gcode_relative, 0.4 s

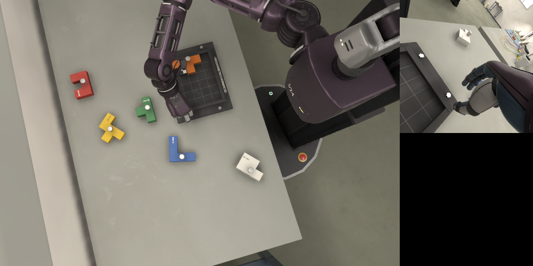R 415 -142 82, 2 0 -100, -18 98 0, 33, tips 13 16 105, 18 62 105, 4 62 105, -7 27 57, -16 28 52. Base. Camera 465 109 1130, -7 -15 -99, -91 40 0

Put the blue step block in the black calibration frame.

G91 G1 X47.3 Y92.8 Z-3.9 A-0.5 B1.0 C3.6 S32.9
